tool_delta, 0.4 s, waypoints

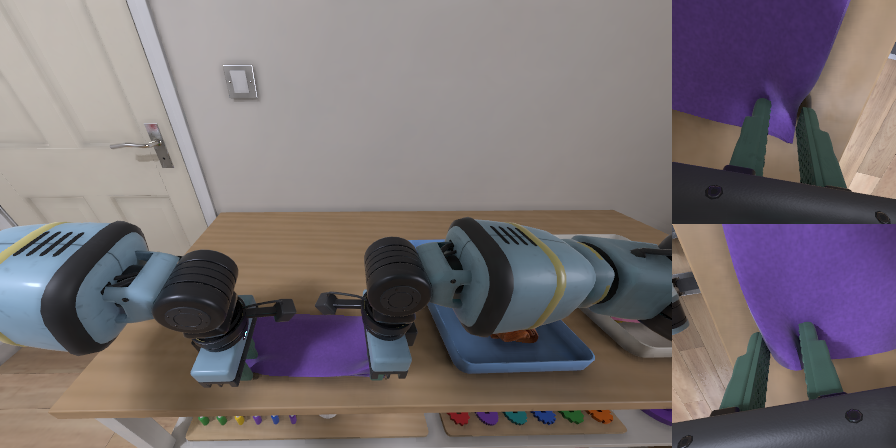R 66 402 198, -2 100 2, -2 -2 100, 24. L -152 408 199, 2 99 10, 2 10 -99, 22. Base. Head 0 32. Camera 1188, 0 53 85, 100 0 0

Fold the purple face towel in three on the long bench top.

R500501500500500500487 L500495502498500500489 B500500500
